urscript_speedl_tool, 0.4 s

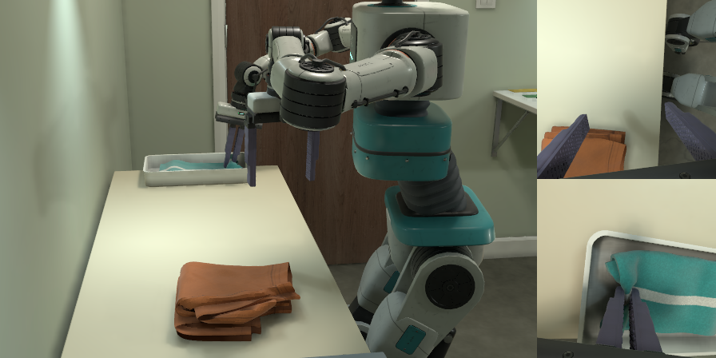R -110 548 1861, -21 98 -3, -97 -21 -13, 8. L 25 402 1279, -2 100 8, 95 0 30, 109. Base. Camera 1344, 0 30 95, 100 0 0

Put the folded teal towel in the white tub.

speedl(in_tool([-0.002, -0.001, 0.001, 0.03, 0.01, 0.00]), a=5) # right
rq_move(246) # right
speedl(in_tool([0.000, 0.000, 0.000, 0.00, 0.00, 0.00]), a=5) # left
rq_move(37) # left
set_base([0.000, 0.000, 0.000])
